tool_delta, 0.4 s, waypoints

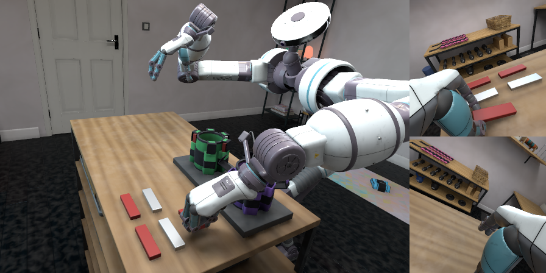R -110 204 1058, 0 100 0, -94 0 -33, 119, tips 21 -13 152, 30 130 154, 6 130 155. L 29 432 495, -15 96 25, 86 0 51, 8, tips 22 -38 153, 24 -77 154, 9 -56 79. Camera 463, 4 39 92, 100 -10 0

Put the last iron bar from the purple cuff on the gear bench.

R500500500 L492501510500499500492t503478493i503520493m500500500
